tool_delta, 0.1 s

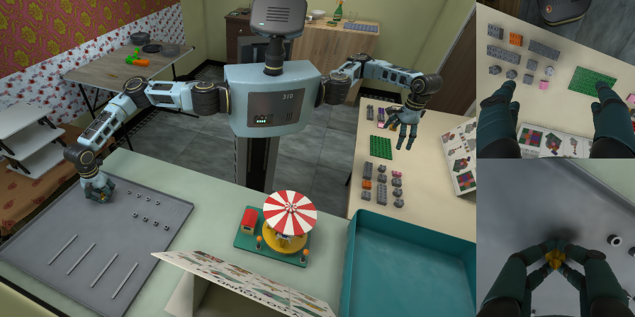R -513 776 600, 0 100 0, 100 0 10, 0, tips 19 -6 129, 19 7 129, -19 6 129, -19 -7 129. L 637 616 786, 0 100 0, 6 0 100, 112, tips 19 66 131, 19 -66 131, -19 -66 131, -19 66 131. Base. Camera 1575, 0 69 73, 100 -1 0

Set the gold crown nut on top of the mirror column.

R500501493t499505497i500489495m500491495r500510495 L500500500500500500500t500500499i500500500m500500500r500500500 B500500500
